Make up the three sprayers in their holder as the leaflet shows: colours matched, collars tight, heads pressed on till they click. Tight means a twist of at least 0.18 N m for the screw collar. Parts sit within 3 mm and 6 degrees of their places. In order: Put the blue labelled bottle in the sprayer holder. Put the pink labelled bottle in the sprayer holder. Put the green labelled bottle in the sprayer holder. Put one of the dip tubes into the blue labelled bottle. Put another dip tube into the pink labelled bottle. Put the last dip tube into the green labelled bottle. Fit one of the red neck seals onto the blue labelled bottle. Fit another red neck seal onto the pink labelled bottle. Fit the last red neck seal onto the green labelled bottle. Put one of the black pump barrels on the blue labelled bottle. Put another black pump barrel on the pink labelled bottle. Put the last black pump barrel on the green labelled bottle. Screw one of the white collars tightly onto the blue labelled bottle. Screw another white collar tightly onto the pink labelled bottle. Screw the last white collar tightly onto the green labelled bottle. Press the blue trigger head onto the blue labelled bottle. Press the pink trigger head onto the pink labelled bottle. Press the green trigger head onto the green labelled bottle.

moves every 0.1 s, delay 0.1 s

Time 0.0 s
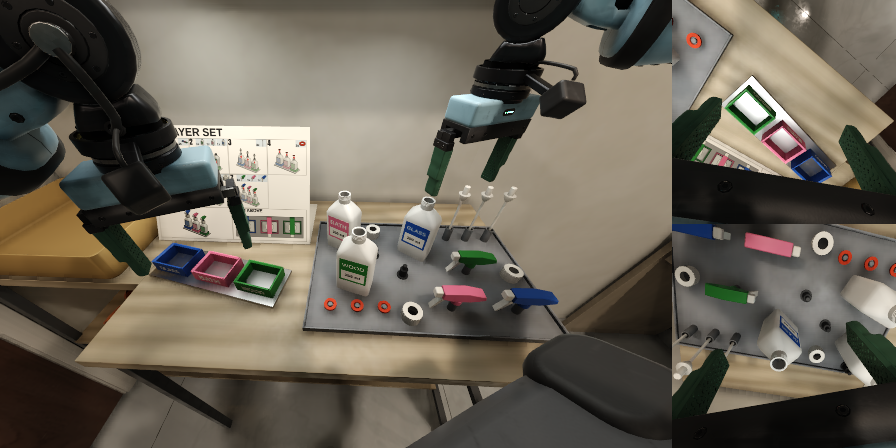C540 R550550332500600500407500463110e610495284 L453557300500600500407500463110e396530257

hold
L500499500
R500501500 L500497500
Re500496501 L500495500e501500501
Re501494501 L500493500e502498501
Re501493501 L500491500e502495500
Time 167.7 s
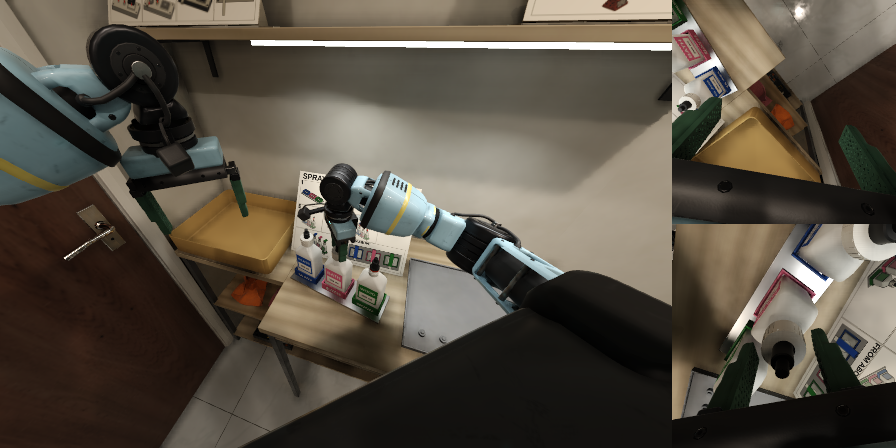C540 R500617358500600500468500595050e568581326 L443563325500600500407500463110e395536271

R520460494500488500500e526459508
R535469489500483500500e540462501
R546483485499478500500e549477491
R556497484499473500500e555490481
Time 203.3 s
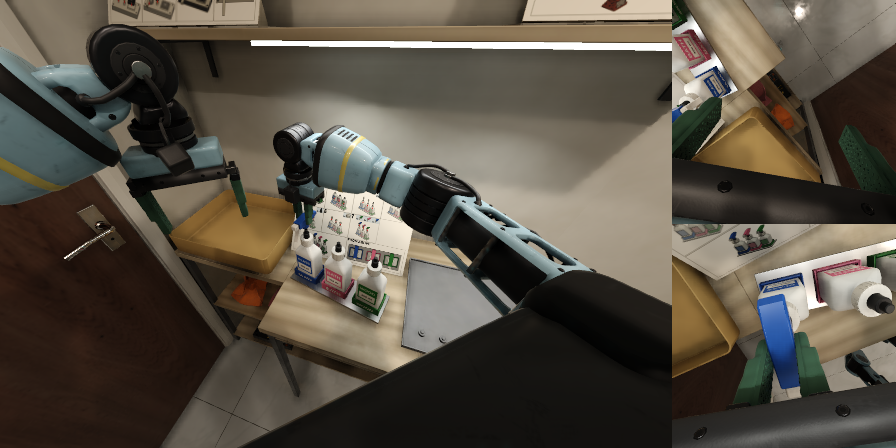C540 R476601371500600500587500450021e541557331 L443563325500600500407500463110e395536271

hold
R500503501
R500505501
R500506500
R500506500500501500500
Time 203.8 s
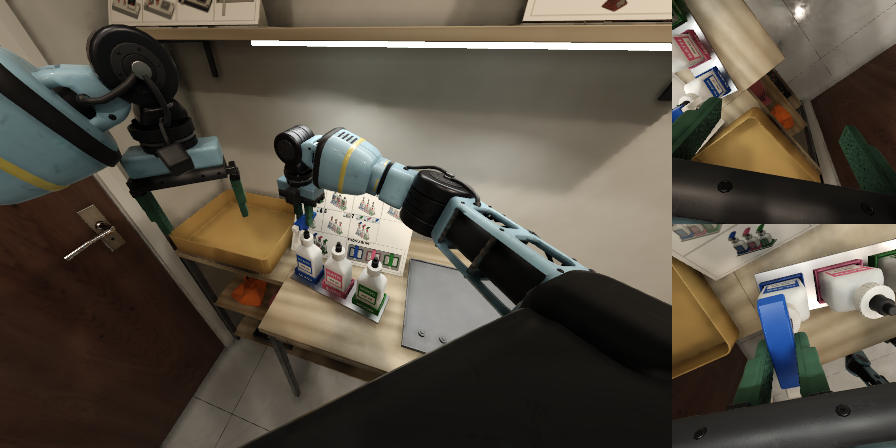C540 R476603372500600500587500450021e541558331 L443563325500600500407500463110e395536271

R500505500
R500505500
R501505500
R501506500
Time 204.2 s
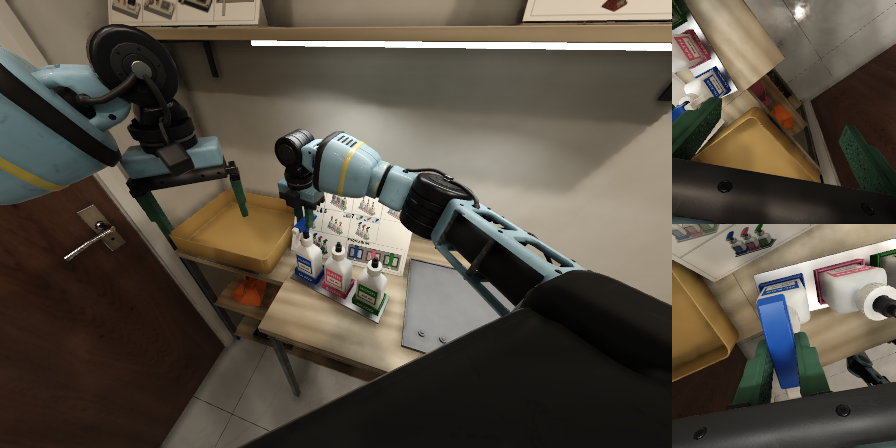C540 R477605372500600500586500449021e541559331 L443563325500600500407500463110e395536272

hold
R500504500
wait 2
R501507501
R501511501
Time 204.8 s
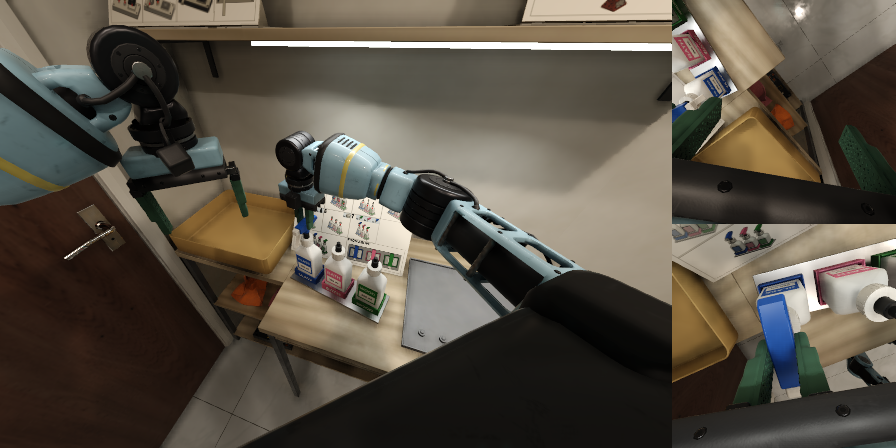C540 R477605372500600500586500449021e541560331 L443563325500600500407500463110e395536272

R501513500
R500514500
hold
hold
R501507500
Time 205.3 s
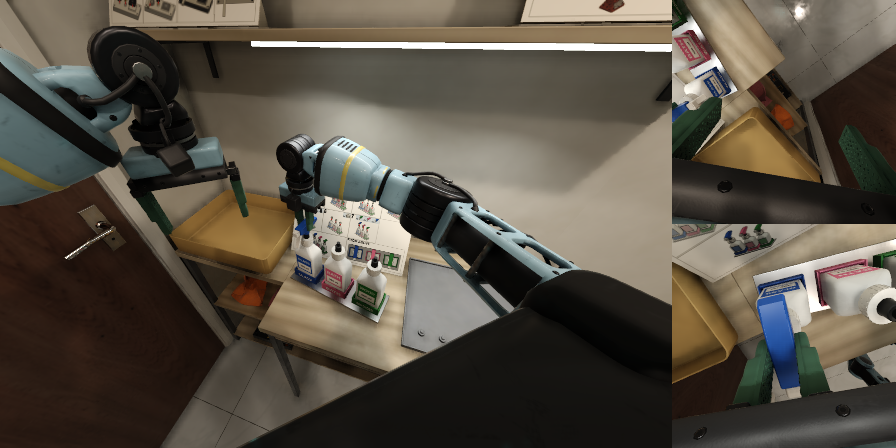C540 R476607372500600500586500450021e541561331 L443563325500600500407500463110e395537272

R501503500
R501502500
hold
hold
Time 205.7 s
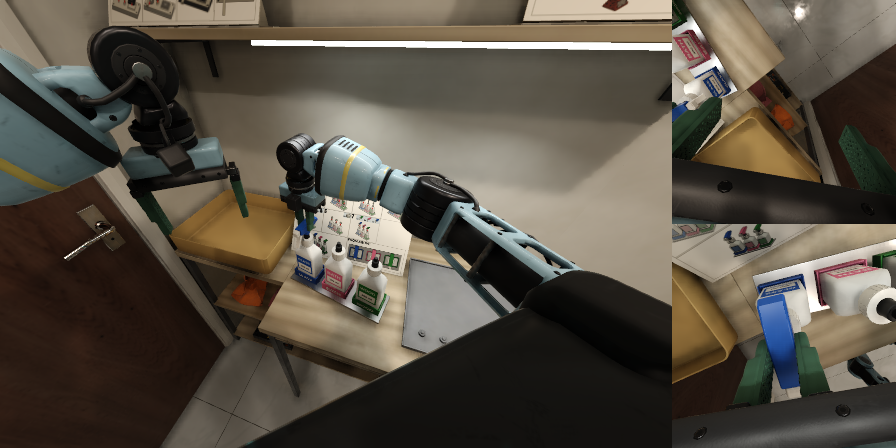C540 R477607371500600500586500449021e542561331 L443563325500600500407500463110e396536271

hold
R500502500500500500515
hold
hold
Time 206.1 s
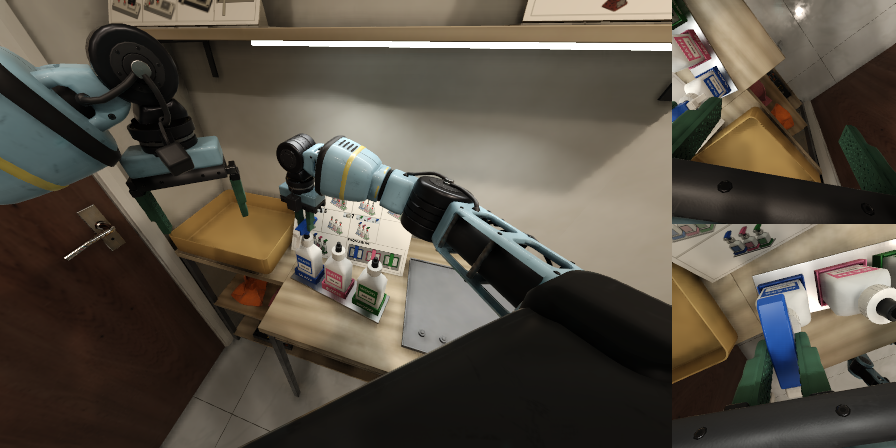C540 R477607372500600500586500449029e542561331 L443563325500600500407500463110e396536271

hold
R500498500
R499490500
R500480499
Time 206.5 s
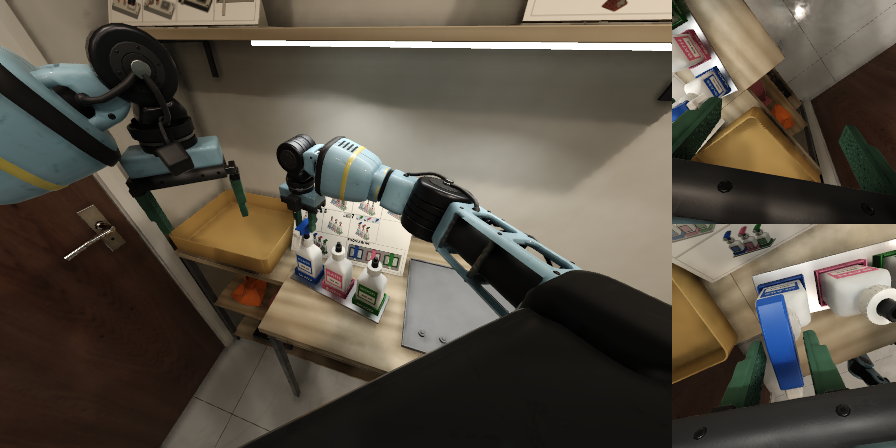C540 R477607372500600500586500449036e542561331 L443563325500600500407500463110e395536271

R509473495500502499505
R522474490500505499500e526489505
R538484483500508500500e546497505
R551497477499511500497e561501502
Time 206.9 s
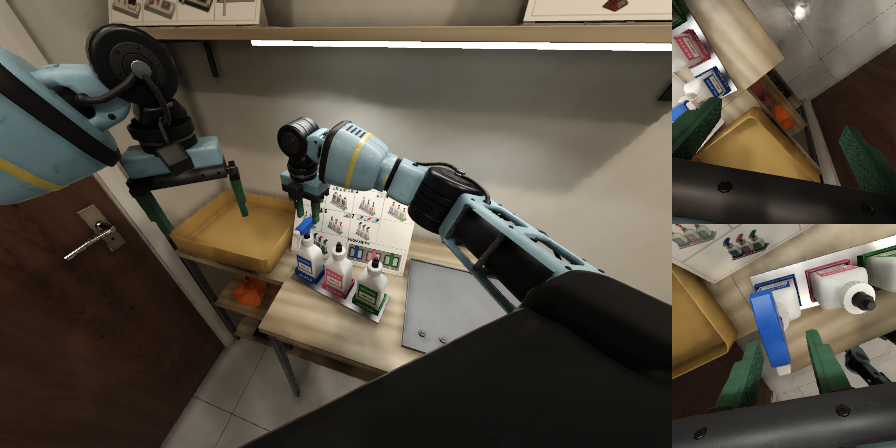C540 R481596369500600501584500446041e547556332 L443563325500600500407500463110e396536271

R556506474499514500500e566503497
R556511473499515500500e564506492
R556515472499516500500
R557518472499517500500
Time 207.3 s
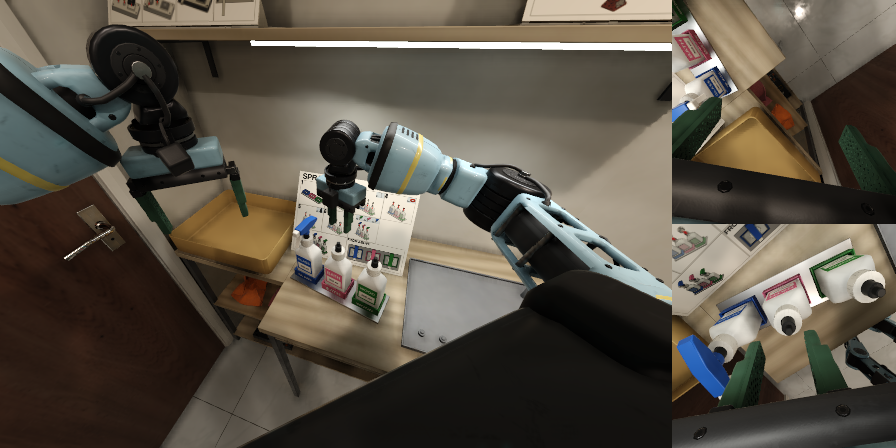C540 R507598357500600501571501429038e581559329 L443563325500600500407500463110e395536271

R556519473499517500500
R555520473499516500500
R555520473499516500500
R554519473499516500500
